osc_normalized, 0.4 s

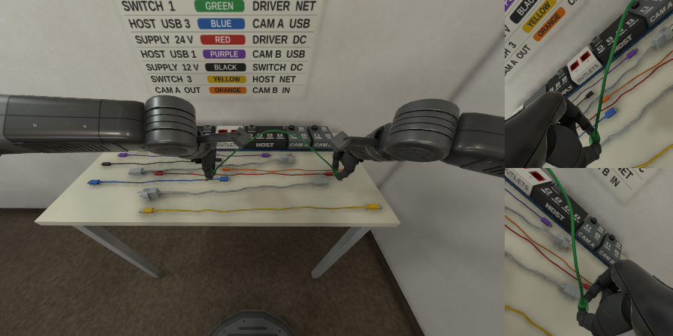R 483 -233 139, 1 -3 -100, 100 2 1, 3, tips 15 33 124, 16 59 126, 7 44 67, -10 41 59, -22 41 54. L 484 113 140, -1 4 -100, -100 -2 1, 4, tips 15 -32 124, 16 -58 125, 6 -44 66, -10 -41 59, -21 -41 53. Base. Head 0 35. Camera 163 -1 468, 71 0 -70, 0 -100 0

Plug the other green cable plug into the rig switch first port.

[0.000, 0.000, 0.000, 0.000, 0.000, 0.000, 1.00, 0.000, 0.000, 0.000, 0.000, 0.000, 0.000, 0.000, 0.000, 0.000, 0.000, 0.000, 0.000, 0.000, 0.000, 0.000, 0.000, 0.000, 0.000, 0.000, 0.000, 0.000, 1.00, 0.000, 0.000, 0.000, 0.000, 0.000, 0.000, 0.000, 0.000, 0.000, 0.000, 0.000, 0.000, 0.000, 0.000, 0.000, 0.000, 0.000, 0.000, 0.000, 0.000]
